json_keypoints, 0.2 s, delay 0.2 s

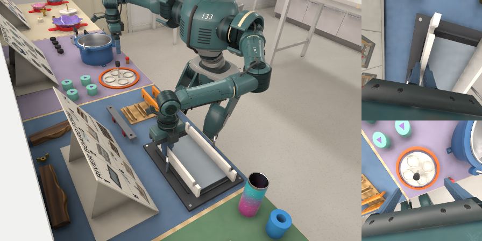R 317 -328 171, 0 0 -100, -44 -90 0, 110. L 567 275 66, -1 0 -100, -97 26 0, 10. Base. Camera 1016 705 733, -58 -49 -65, -67 74 5
{"right": {"points": [316.5, -328.0, 291.0, 345.5, -270.1, 170.9, 287.8, -386.5, 171.1]}, "left": {"points": [567.5, 275.0, 185.7, 552.5, 278.5, 65.7, 581.1, 270.9, 65.6]}, "base": [0.0, 0.0, 0.000]}

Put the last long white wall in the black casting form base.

{"left": {"points": [567.6, 276.1, 167.4, 558.3, 278.3, 47.3, 577.6, 273.2, 47.4]}, "base": [0.0, 0.1, 0.000]}
